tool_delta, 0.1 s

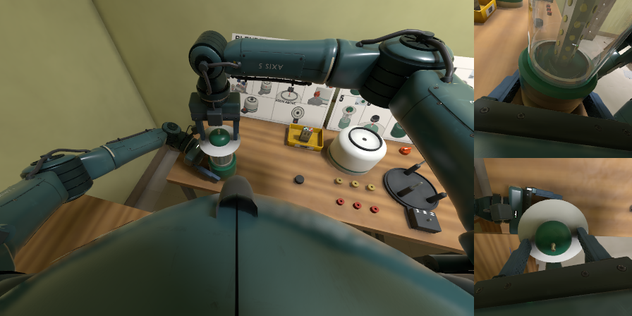R -49 366 333, 0 100 0, 100 0 1, 78. L -48 524 332, 84 38 -38, -41 0 -91, 91. Base. Head 0 55. Camera 551, 0 82 57, 100 0 0

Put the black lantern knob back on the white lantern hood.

R500500494 L500500500500500500490
